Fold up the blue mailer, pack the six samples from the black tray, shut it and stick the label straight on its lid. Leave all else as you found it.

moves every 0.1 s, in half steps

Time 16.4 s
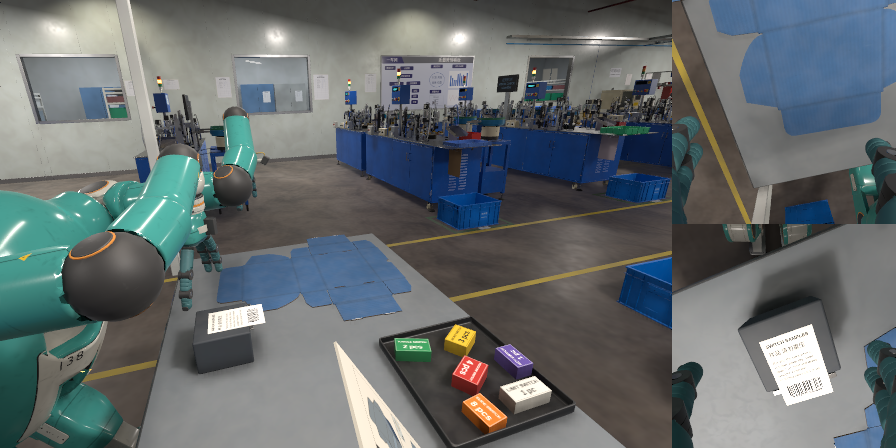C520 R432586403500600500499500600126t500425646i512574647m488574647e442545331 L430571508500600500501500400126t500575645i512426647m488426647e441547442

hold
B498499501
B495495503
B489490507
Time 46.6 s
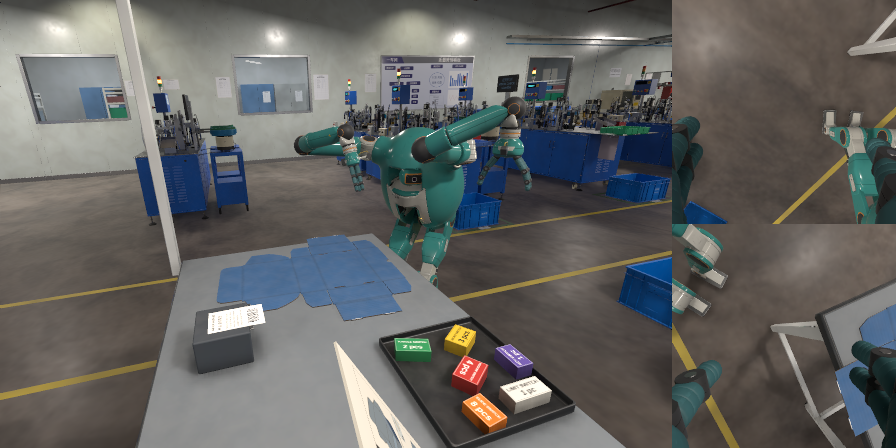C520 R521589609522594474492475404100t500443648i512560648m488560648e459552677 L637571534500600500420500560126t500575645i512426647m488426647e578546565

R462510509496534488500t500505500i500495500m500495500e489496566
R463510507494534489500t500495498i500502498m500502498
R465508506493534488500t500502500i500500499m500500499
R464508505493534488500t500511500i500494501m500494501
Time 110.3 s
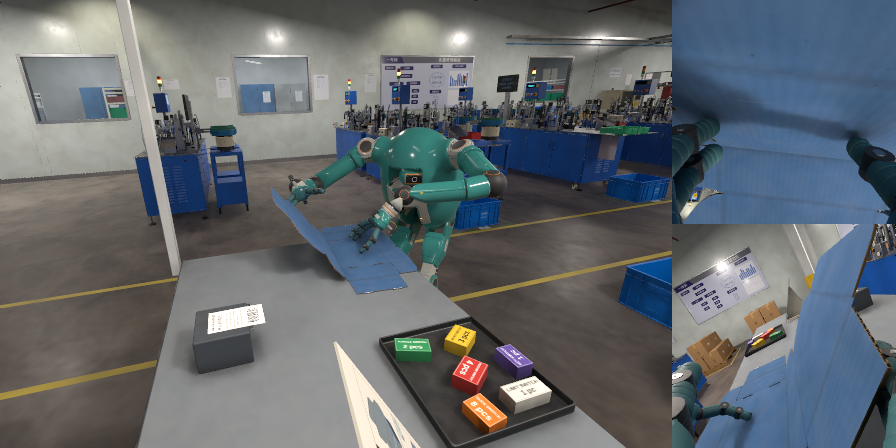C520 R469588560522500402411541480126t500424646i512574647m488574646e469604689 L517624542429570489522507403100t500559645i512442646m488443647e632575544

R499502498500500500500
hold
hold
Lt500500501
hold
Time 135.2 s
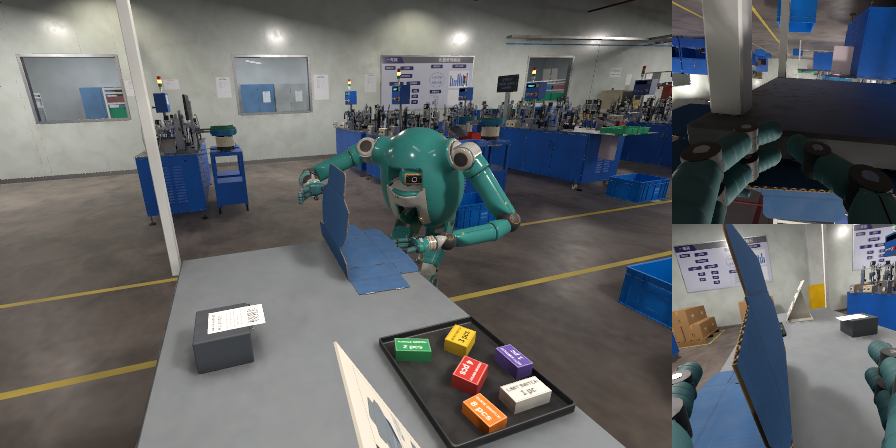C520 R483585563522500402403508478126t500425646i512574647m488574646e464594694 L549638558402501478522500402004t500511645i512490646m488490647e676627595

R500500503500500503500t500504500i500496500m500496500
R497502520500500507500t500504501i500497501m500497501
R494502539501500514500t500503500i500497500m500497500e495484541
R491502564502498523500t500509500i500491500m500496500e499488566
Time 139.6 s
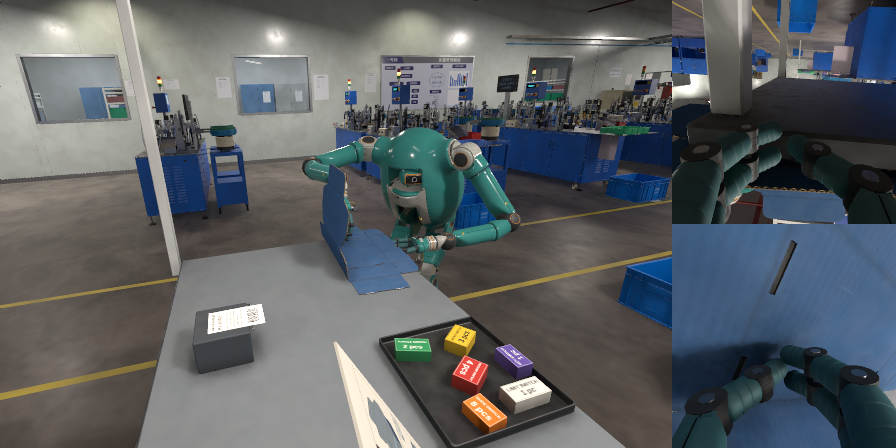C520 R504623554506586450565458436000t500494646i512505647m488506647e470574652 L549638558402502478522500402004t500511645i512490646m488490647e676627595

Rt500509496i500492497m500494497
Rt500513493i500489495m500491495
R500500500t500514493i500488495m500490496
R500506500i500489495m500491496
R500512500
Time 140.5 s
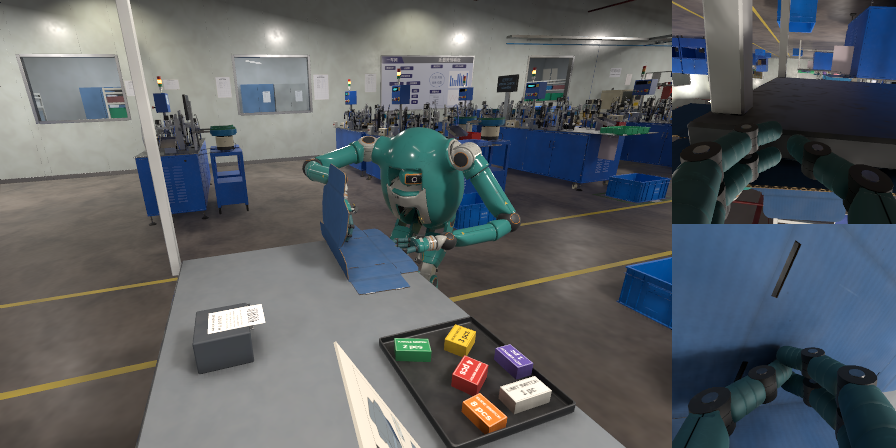C520 R504624554506586449565457437000t500498644i512503645m488504645e470575652 L549638558402501478522500402004t500511645i512490646m488490647e676627595

R500526503
R500530503
hold
R500532503
hold
R500534503
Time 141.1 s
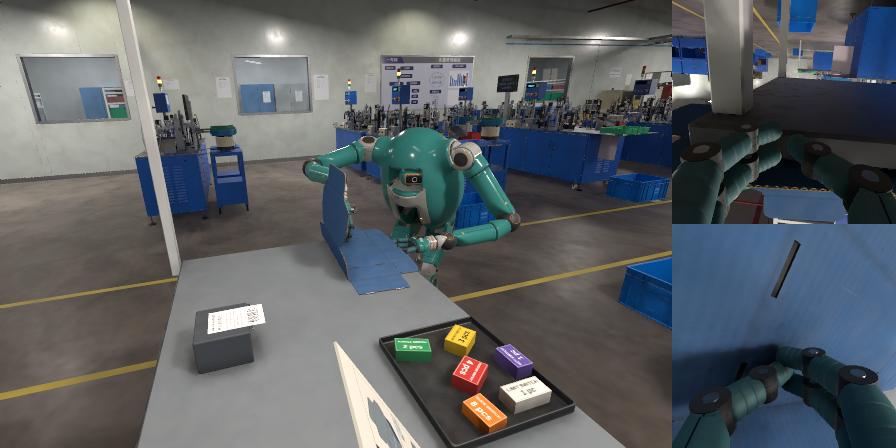C520 R504624554507585448564456437000t500498644i512503644m488504645e470576653 L549638558402501478522500402004t500511645i512490646m488490647e676627595

hold
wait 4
L499492496
L498484494498498501500
L498482494
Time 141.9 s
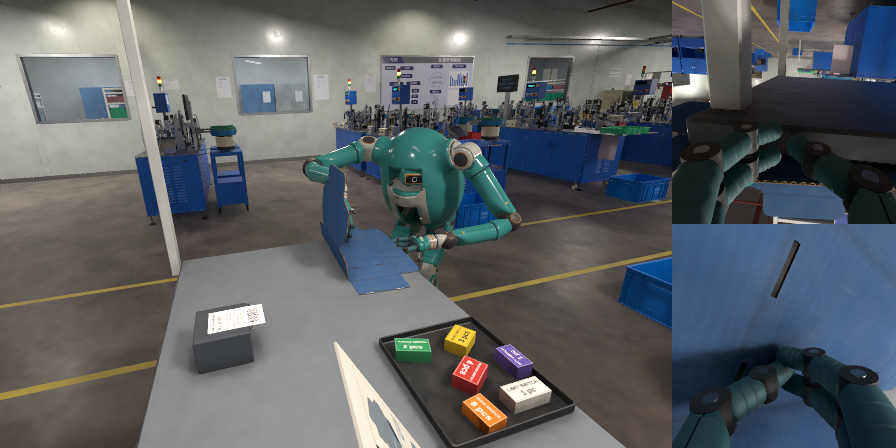C520 R504624554507585448564456437000t500498644i512503644m488504645e470576653 L549636558403501477523500403004t500511645i512490646m488490647e676626594

L499482496500498497500
L498480494502500493500
Rt500511494 L498480497502500493500
L496480495502500493500
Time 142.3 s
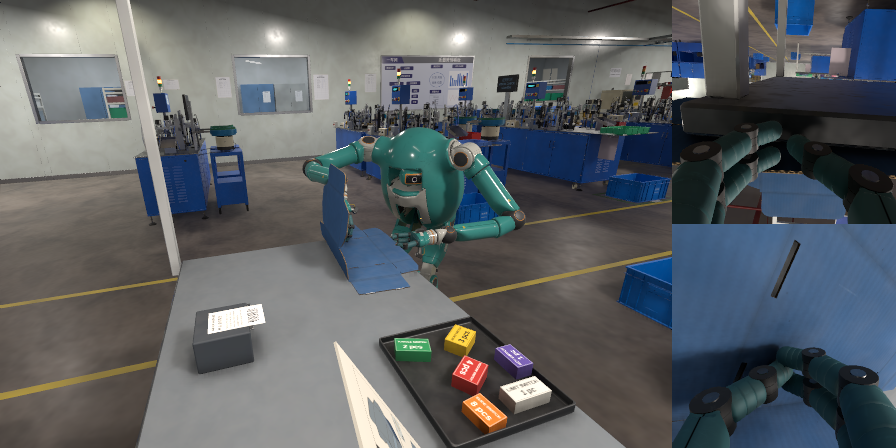C520 R504624554507585448564456437000t500498644i512503644m488504645e470576653 L549632557403505477523500403004t500511645i512490646m488490647e678622589

L496478495501500492500
L494478495503500490500
L491480494504500492500
L491478494502500493500
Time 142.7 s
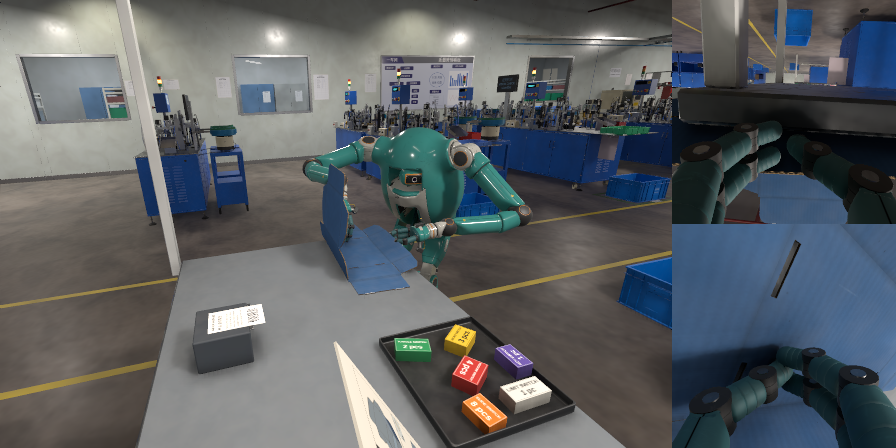C520 R504624554507585448564456437000t500498644i512503644m488504645e470576653 L548628557403511477523500403004t500511645i512490646m488490647e679615580

L491478492501500492500
L490478490503500490500
L490478490503500490500
L489480488503500488500
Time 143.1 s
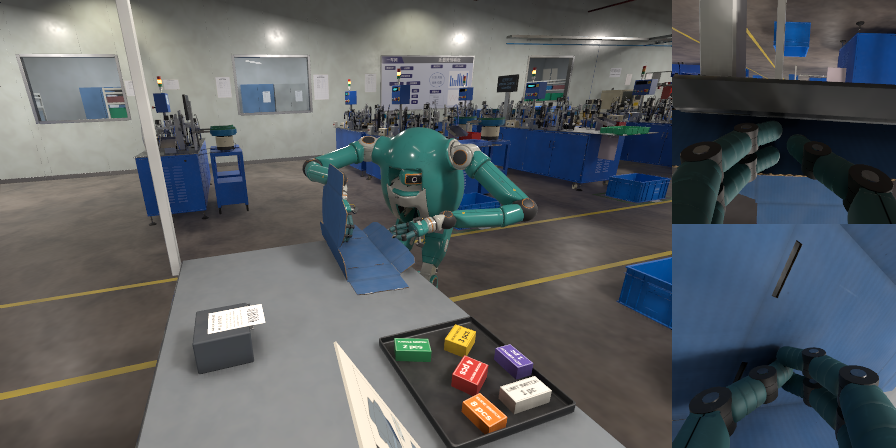C520 R504624554507585448564456437000t500498644i512503644m488504645e470576653 L547624555404518477523500403004t500511645i512490646m488489647e677606571

L488480487503500488500
L485480486503500488500m500502499
L485482486505500486500
L484484485504500485500m500504498
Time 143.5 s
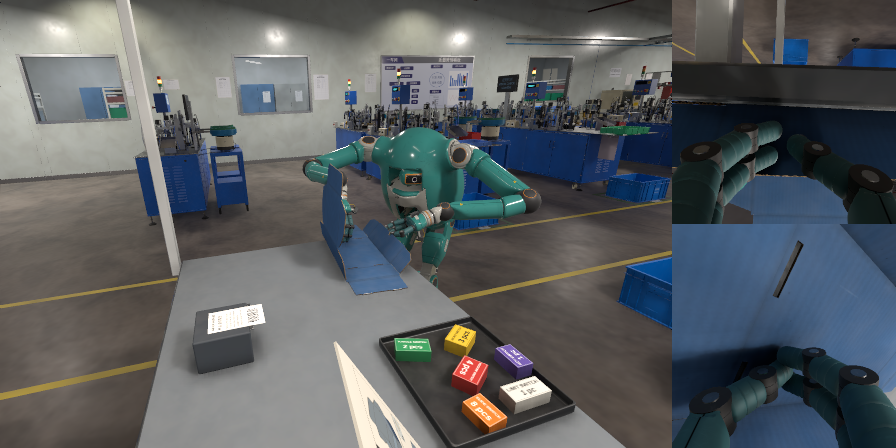C520 R504624554507585448564456437000t500498644i512503644m488504645e470576653 L545621554407529478523500403005t500511645i512490646m488488647e674595561

L484484485504500485500
L482486483504500485500m500504499
L481488484504500485500
L481490484505500486500
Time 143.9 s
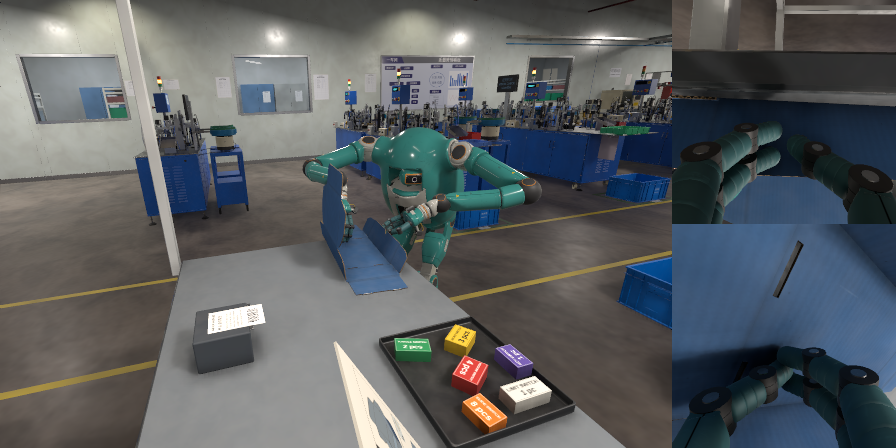C520 R504624554507585448564456437000t500498644i512503644m488504645e470576653 L542618552411539479523500403004t500511645i512490646m488490646e668584554

R501536504 L480490483504500485500
L480492483504498485500m500502500
L481494484503498488500e468464481
L486498488503500490500e479474488
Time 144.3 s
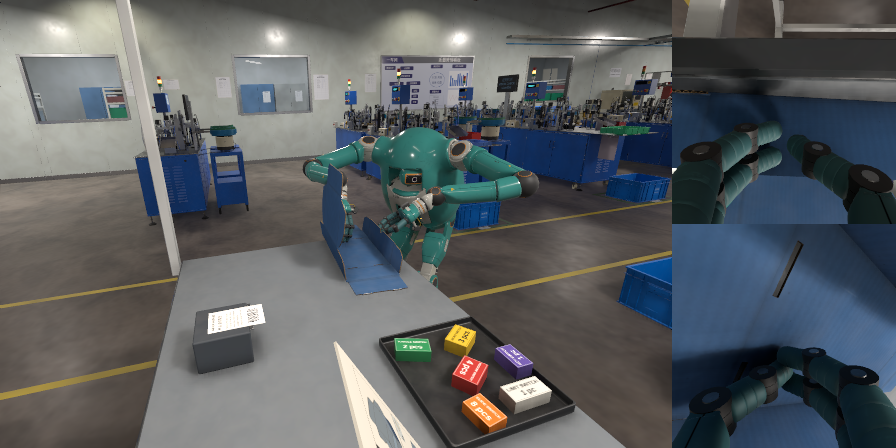C520 R504624554507585448564456437000t500498644i512503644m488504645e470576653 L539616549415549480523500403003t500511645i512490646m488491646e662576550

Lm500501501e491490494
hold
hold
Lm500499500
L494502495m500499500
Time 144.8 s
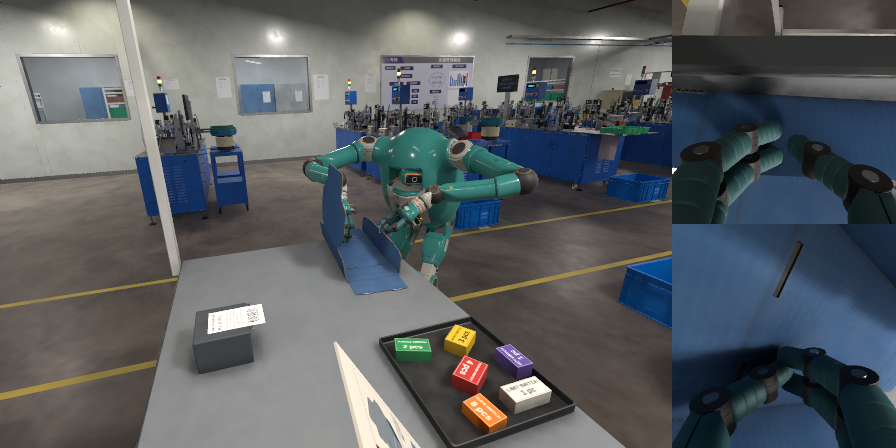C520 R504624554507585448564456437000t500498644i512503644m488504645e470576653 L539616549416551480523500403003t500511645i512490646m488492646e661574549

L486500491502500493500
L479498488504500485500m500499501
L476498485504500482500m500499501
L475500484504500482500m500499501
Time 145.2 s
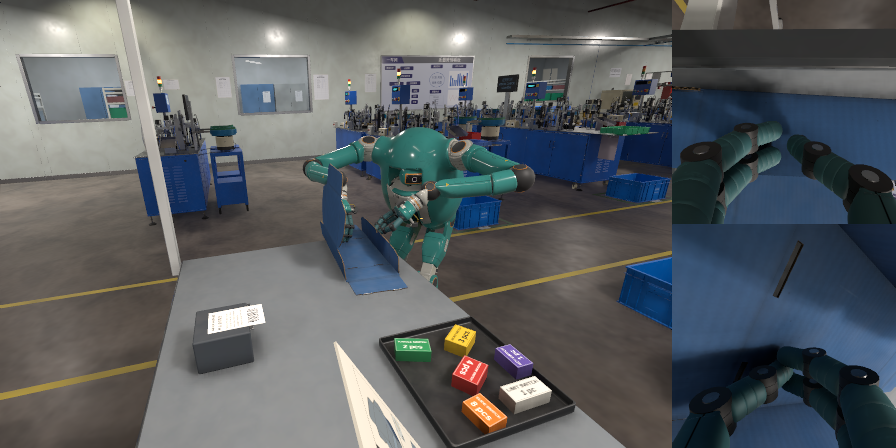C520 R504624554507585448564456437000t500498644i512503644m488504645e470576653 L537615548420557481523500403004t500511645i512490646m488490646e656570547

L475502484504500482500
L476502485504500482500
L476504485505498484500
L476504485505498484500
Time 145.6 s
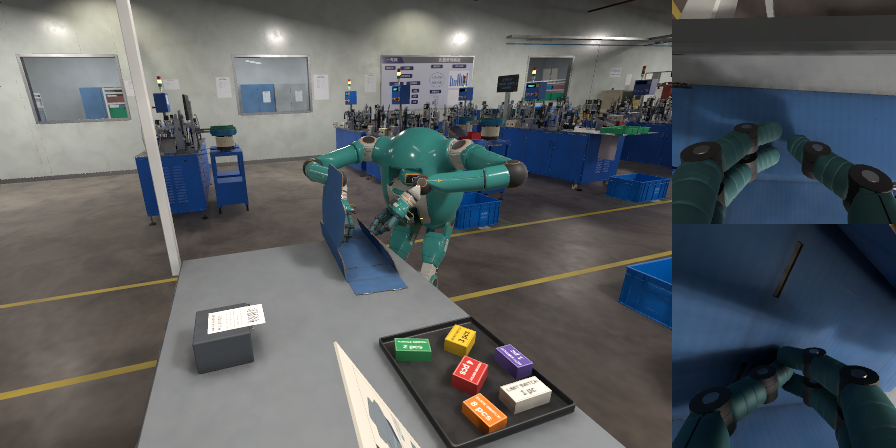C520 R504624554507585448564456437000t500498644i512503644m488504645e470576653 L533615545429568483523500403004t500511645i512490646m488489647e648566545

L475506486504500482500
L476506488502500483500m500501500e455484493
L476506488504500485500
L476506488504500485500
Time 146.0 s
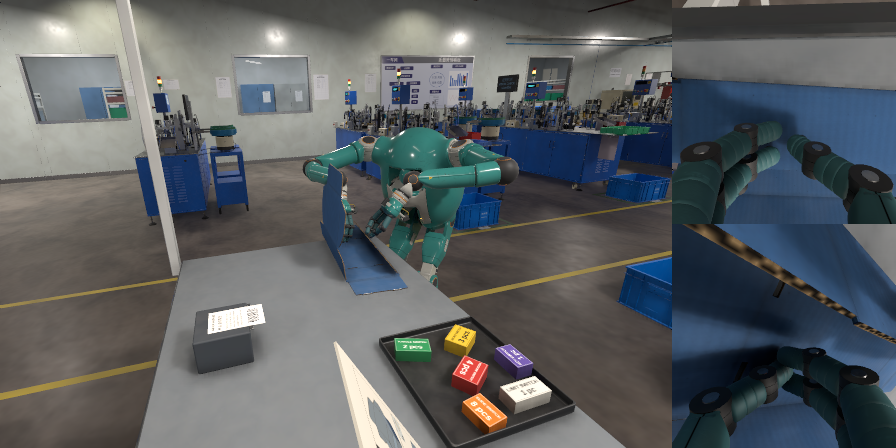C520 R504624554507585448564456437000t500498644i512503644m488504645e470576653 L529616543437576485523500403004t500511645i512490646m488490647e639563543

L474508489504500485500
L474510489505500486500
L473508490503498488500
L471506492502498489500
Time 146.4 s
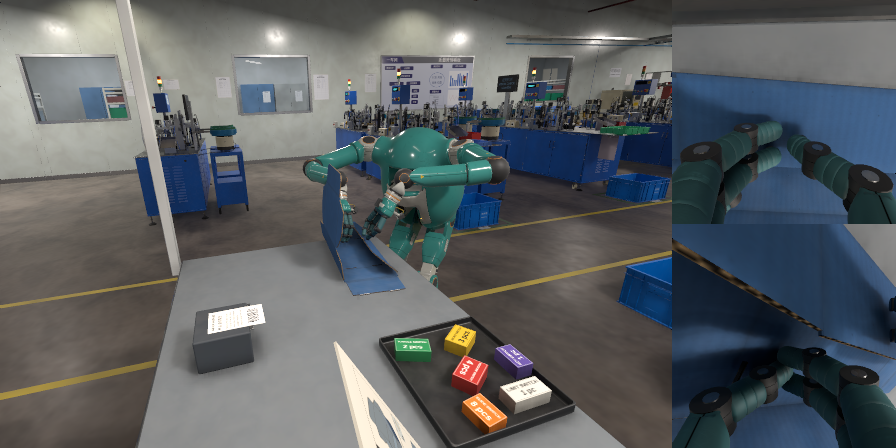C520 R504624553506585447564456437000t500498644i512503645m488504645e470576652 L526617542446583487523500403003t500511645i512490646m488491646e631562543

L478506494502500493500
hold
Lm500495502
Lm500494503
hold
Lm500493503
Lm500492504
Lm500491504
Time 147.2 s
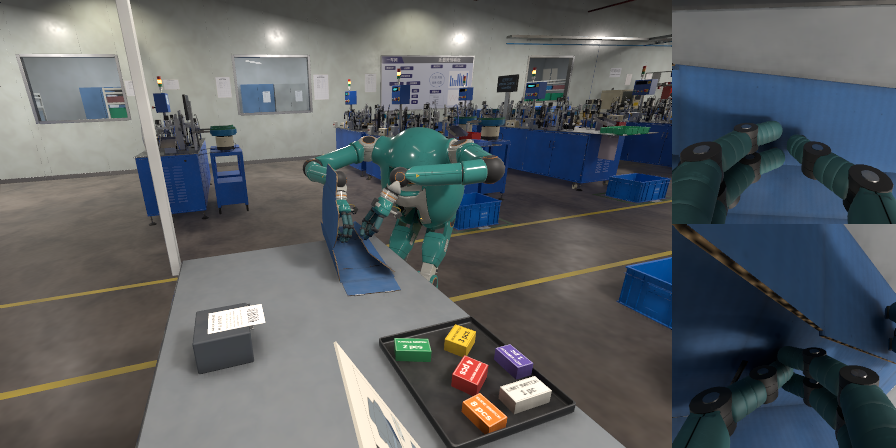C520 R503624553506585447564456437000t500498644i512503645m488504645e470576653 L524617542448585488523500403002t500511645i512490646m488493645e628562543

hold
Lm500490505
Lm500489505
hold
Lm500488505
hold
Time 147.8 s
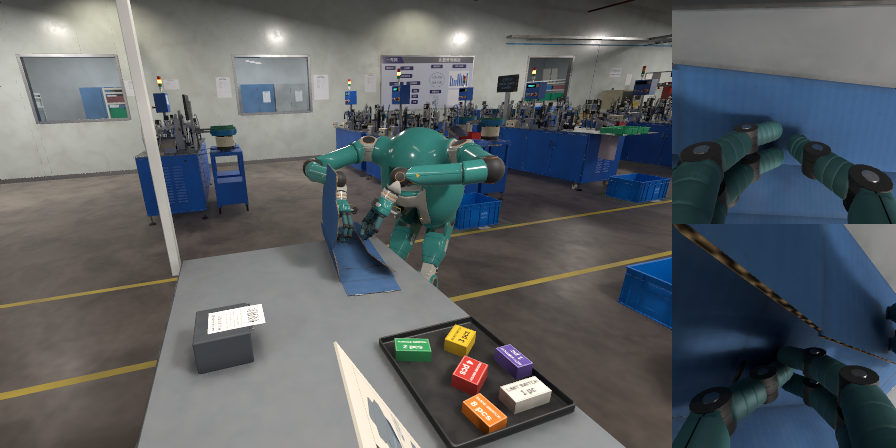C520 R503624553506585447564456437000t500498644i512503645m488504645e470576653 L524617542448585488523500403002t500511645i512490646m488493645e628562543

L489512498m500487505
L489516498
L490518500m500486506
L492518499
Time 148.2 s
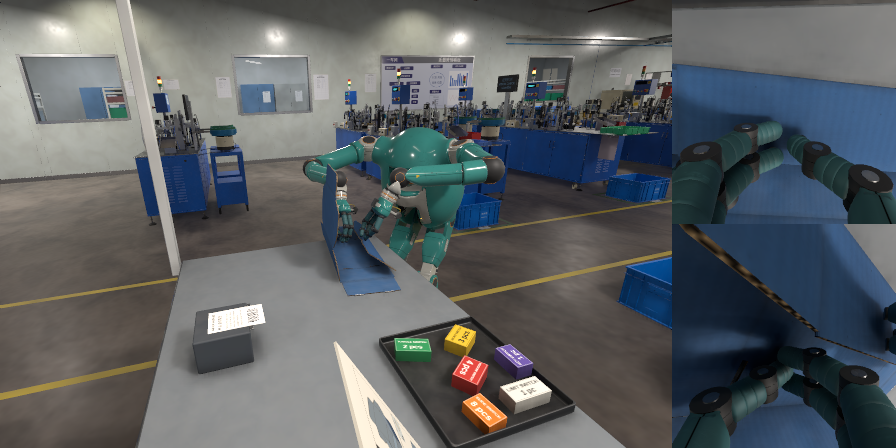C520 R503624553506585447564456437000t500498644i512503645m488504645e470576653 L524617542448584488523500403003t500511645i512490646m488493645e628562543

L492520499m500485506
L492522499
L492526499500500497500m500484506
L492526499
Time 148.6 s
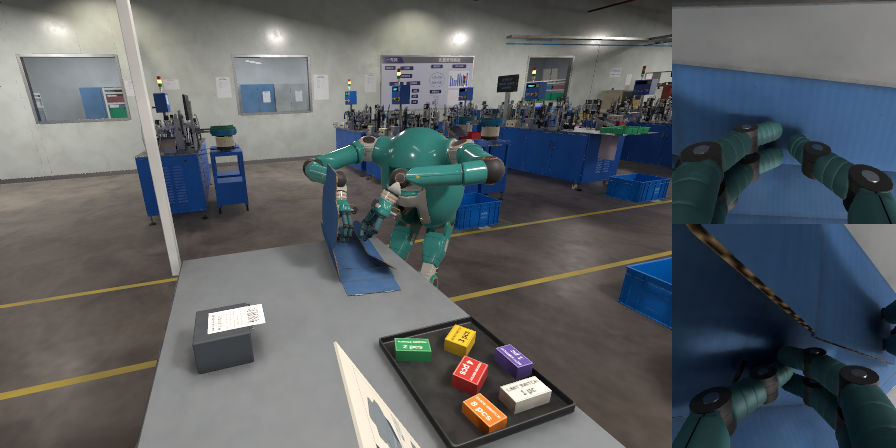C520 R503624553506585447564456437000t500498644i512504645m488504645e470576653 L524617541447584487523500403003t500511645i512490646m488492645e628563543

Lm500483506
L496502498500500497500
Lm500482506
Lm500483506
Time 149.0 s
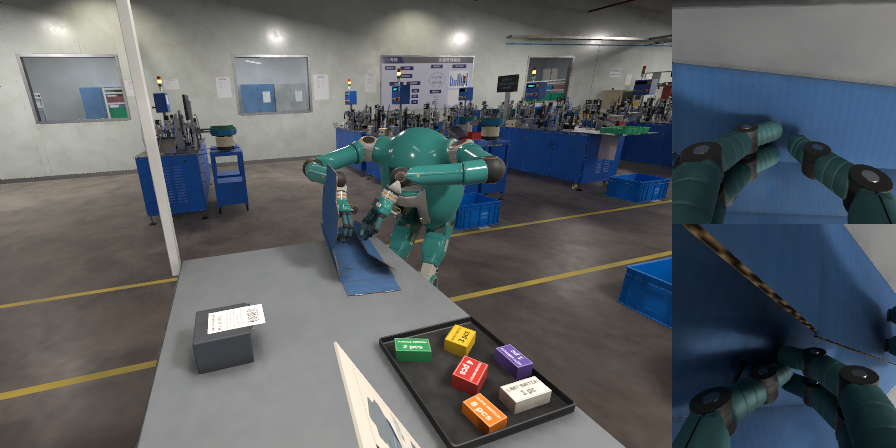C520 R503624553506585447564456437000t500498644i512503645m488504645e470576653 L524616541448584487524499403004t500511645i512490646m488489647e629562543

hold
hold
hold
L502506506502506506500m500486504
L510500507500512513500
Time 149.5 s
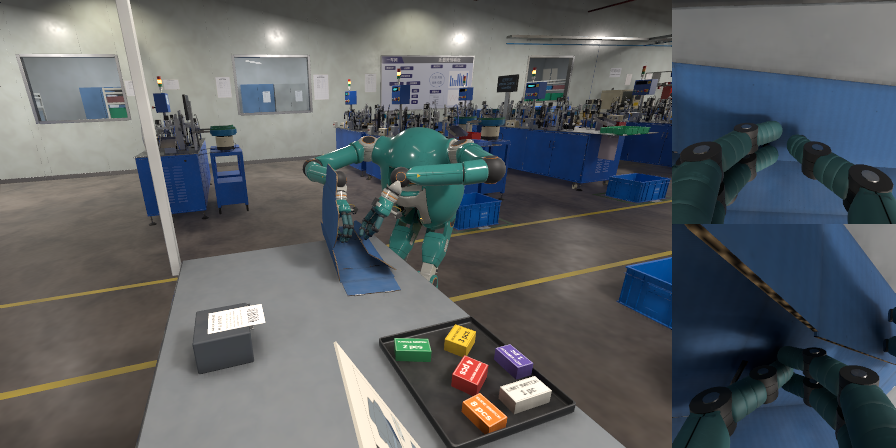C520 R503624553506585447564456437000t500499644i512503645m488504645e470576653 L524616541446583488522500402006t500511645i512490646m488486649e630562543

L520498503499512516500
L521496502499510516500m500494501
L524494502m500500499
L524494499m500503499
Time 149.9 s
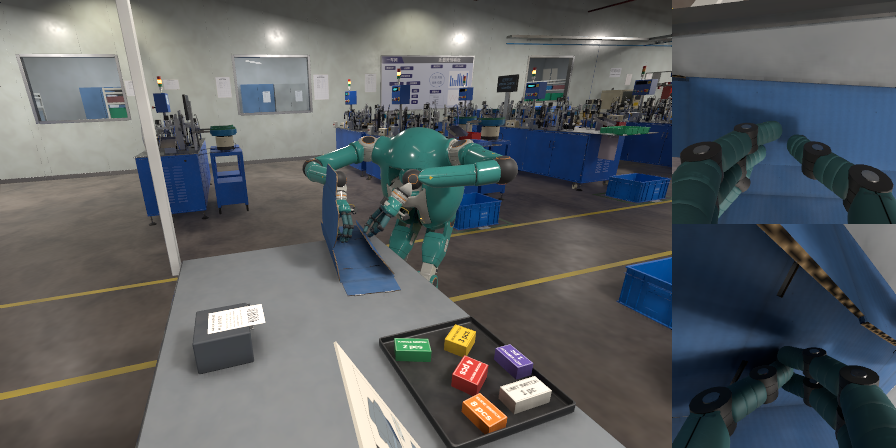C520 R503624553506585447564456437000t500499644i512503645m488504645e470576653 L529614542437577491515501401010t500511645i512490646m488478651e640562543

L524494499500502500500m500506498
L525496496m500507498
L525494496m500508497
L525492496m500508497
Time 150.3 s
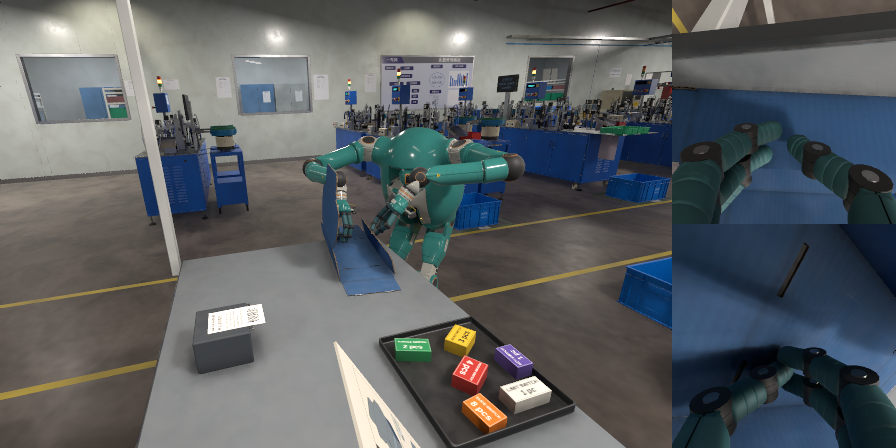C520 R503624553507585447564456437000t500499644i512503645m488504645e470576653 L535612542437577491515501401007t500511645i512490646m488484648e646560544

L524492499m500507498
L524492499m500505498
L523492498m500503499
L523492498m500501500
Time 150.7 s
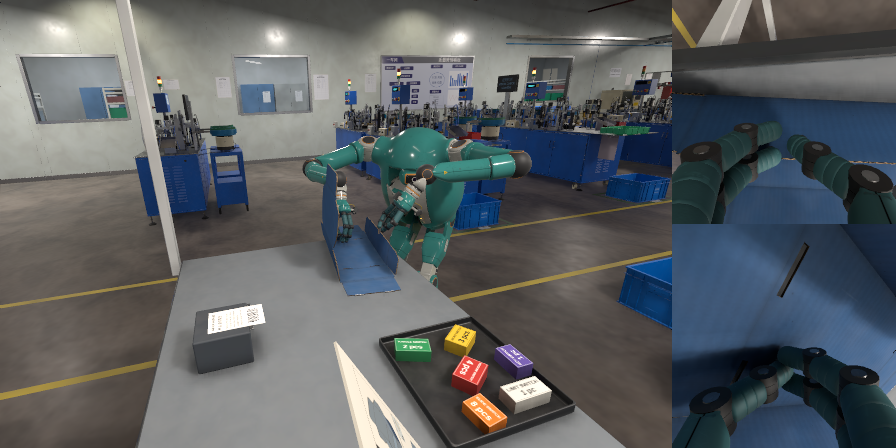C520 R503624553507585447564456437000t500499644i512503645m488504645e470576653 L540610542437577491515500401003t500511645i512490646m488491646e652558545

L524490499m500499501
L522490499
L512496499
L503500498
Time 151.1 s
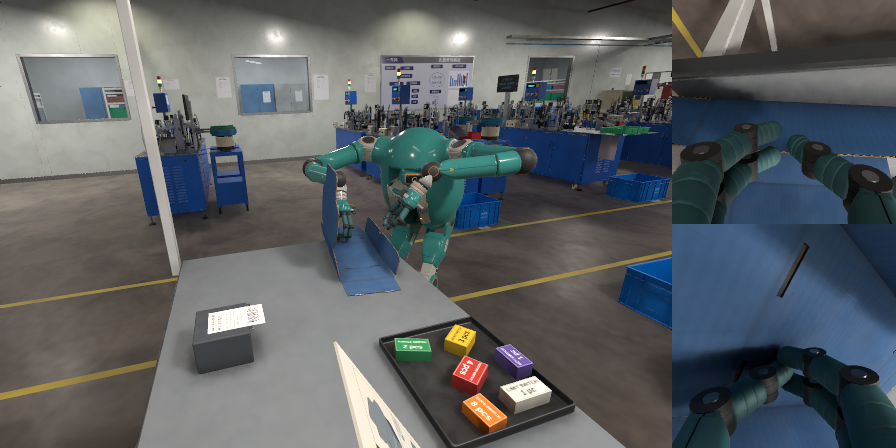C520 R503624553507585447564456437000t500499644i512503645m488504645e470576653 L545608543437577491515501401004t500511645i512490646m488490647e656556546

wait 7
L499504496
hold
hold
hold
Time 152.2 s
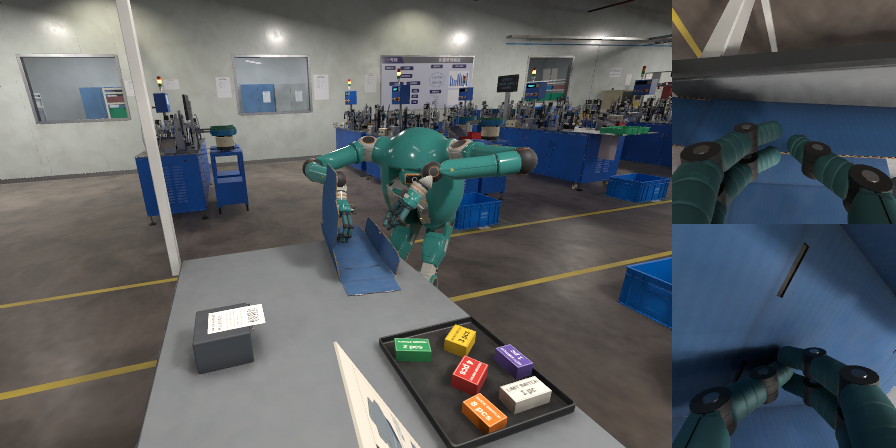C520 R503624553507585447564456437000t500499644i512503645m488504645e470576653 L545608542437577491515501401004t500511645i512490646m488490647e656556546

L492486496501498494500
L484468492500496487500t500496500i500504500m500505500
L472454486498494481500t500495500i500505500
L460452480498494474500t500495500m500505500
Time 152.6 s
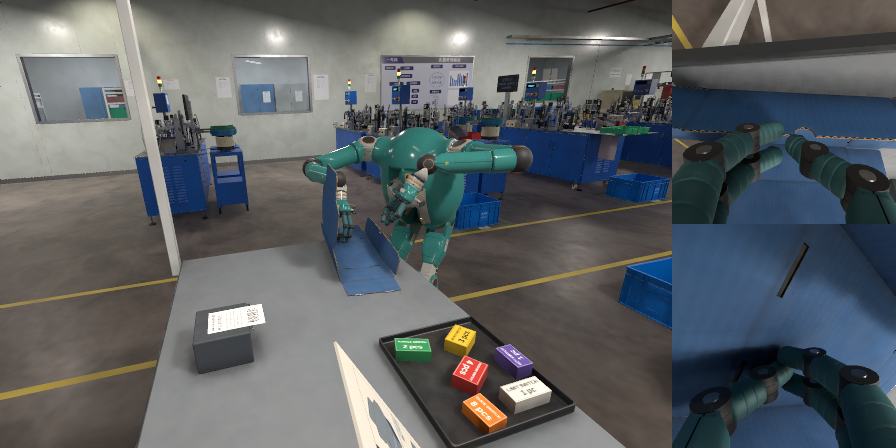C520 R503624553506585447564456437000t500499644i512503645m488504645e470576653 L542602541444582489517499401000t500509645i512493647m488493647e650554545

L452468476498494471500t500497499i500502499m500503499e404476489
L448490471500496470500t500490495i500508496m500509496e396482495
L444508465500496470500t500482490i500514493m500515492e391492501
L437516459498498471500t500477486i500518491m500519490e384496509
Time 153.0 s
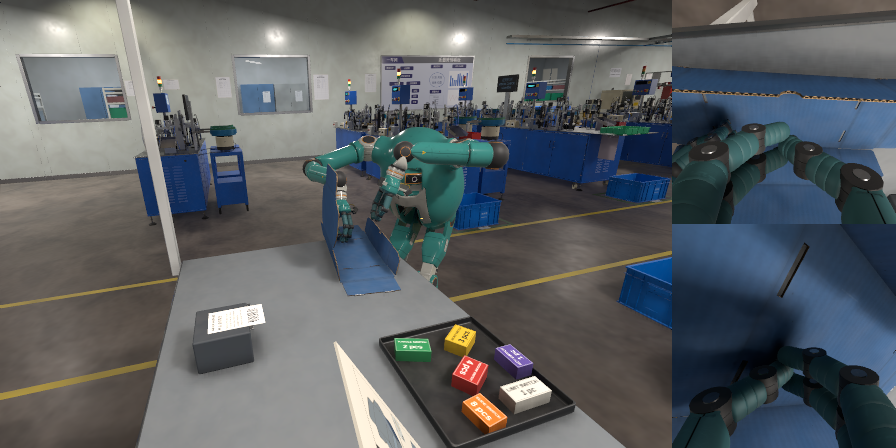C520 R503624553506585447564456437000t500499644i512503645m488504645e470576653 L532598535463592488520495402000t500504644i512497645m488497646e627550544

L437524459498498471500
L440524460500498473500t500481488
L447530455497498480500
L453540450498498487500
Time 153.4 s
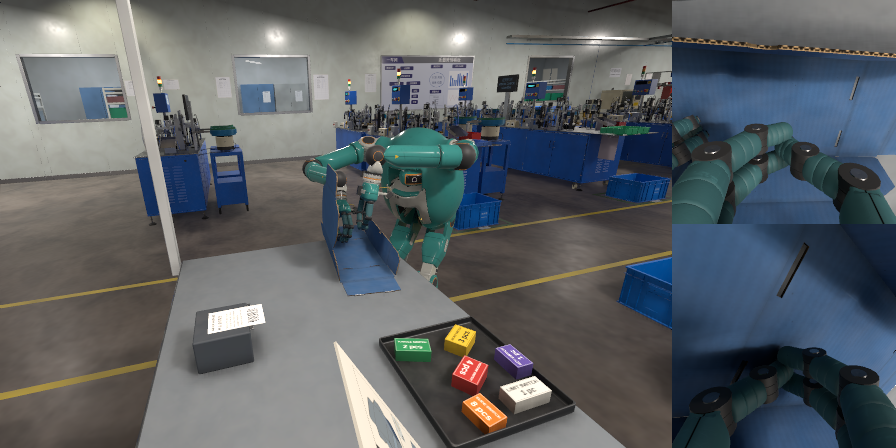C520 R503624553507585447564456437000t500499644i512503645m488504645e470576652 L519604526482598488519491402000t500502643i512498645m488499645e603551549

L460548450498498491500
L468552457497500492500
L480558473496500495500
L492562486498500497500
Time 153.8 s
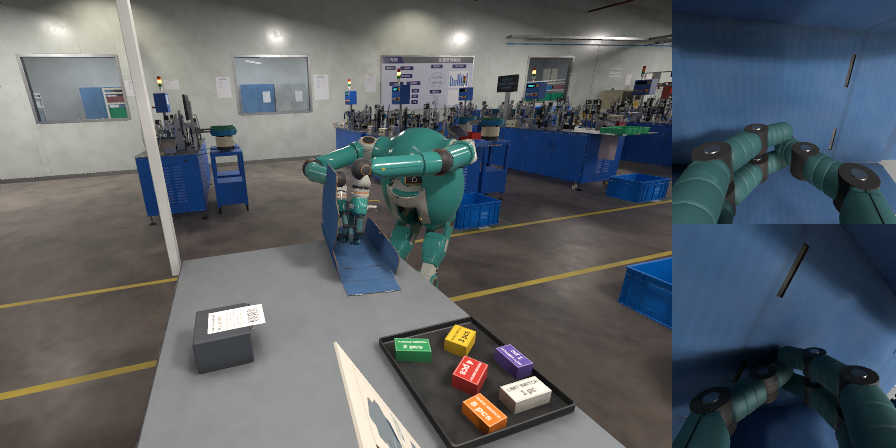C520 R503624553507585447564456437000t500499644i512503645m488504645e470576652 L513614519488598487519489402000t500502643i512498645m488499645e588557556

L500554493
L500540497
L499522498
hold
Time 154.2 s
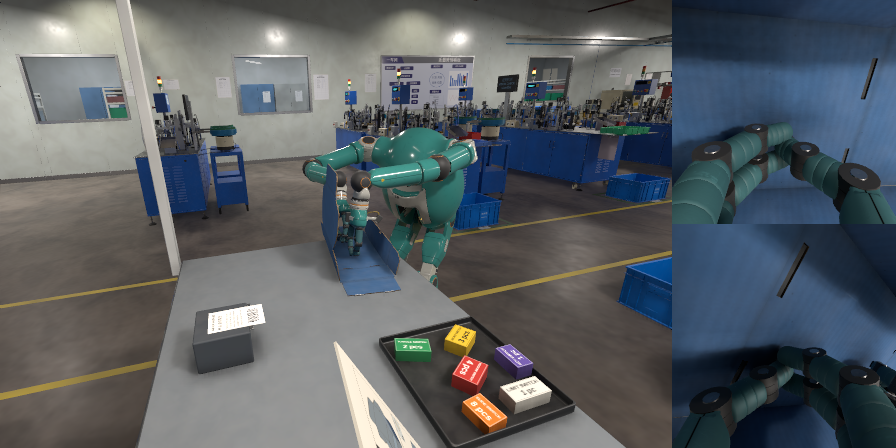C520 R503624553507585447564456437000t500499644i512503645m488504645e470576653 L513623518489598486519488402000t500502643i512498645m488499645e587562557

hold
hold
L499506498
L499512498
L499516498
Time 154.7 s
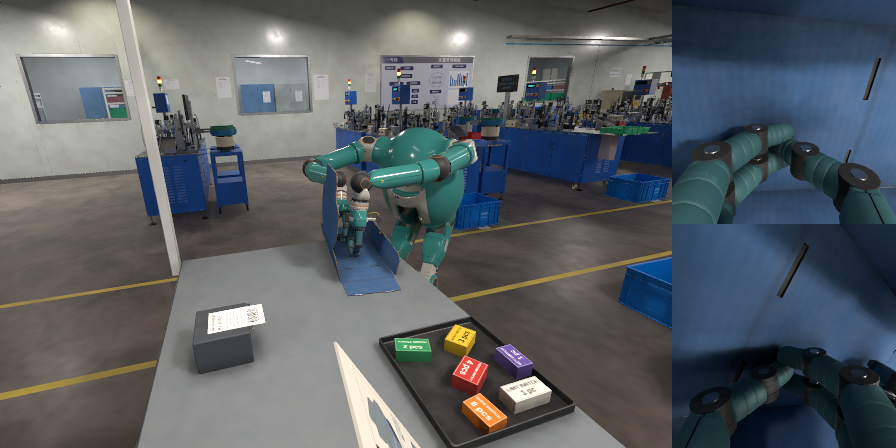C520 R503624553507585447564456437000t500499644i512503645m488504645e470576653 L513624518489598486519488402000t500502643i512498645m488499645e587562557

L500516497
L499516498
L500518497
L499520496
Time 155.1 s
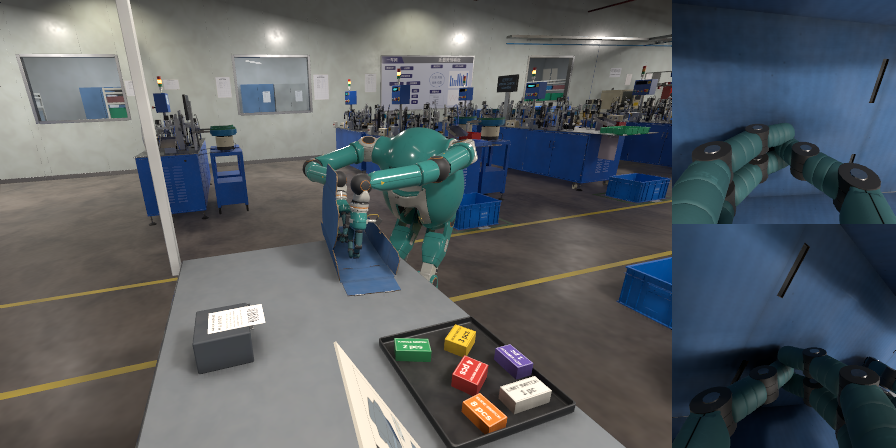C520 R503624553506585447564456437000t500499644i512504645m488504645e470576652 L513625518488598486519488402000t500502643i512500643m488499645e587563557

L499524496
hold
L501526494
R505538506
hold
L501528494
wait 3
R503526510t500509495i500490497m500493497
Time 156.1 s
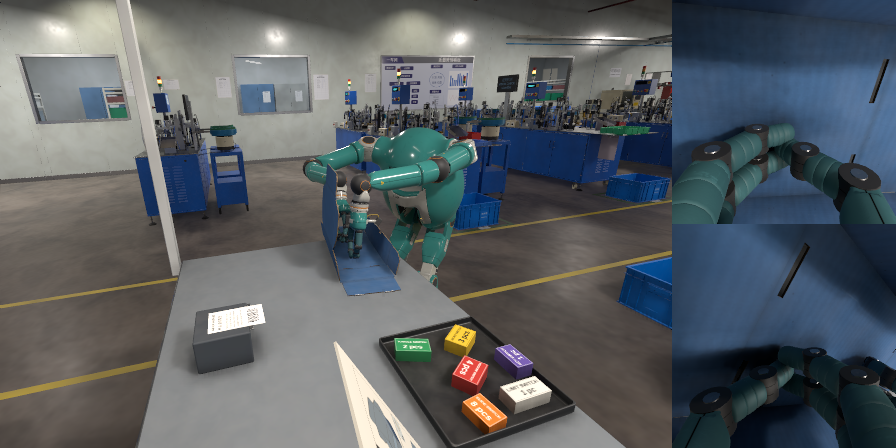C520 R503624553506585447564456437000t500499644i512504645m488504645e470576653 L513625518489598486519488403000t500501643i512500643m488499645e587563557

R501514514t500502498i500497499m500498499
R499502516t500493501i500503501m500504501
R496490511t500490502i500505501m500506501
R493478508i500506501m500505501 L502526496
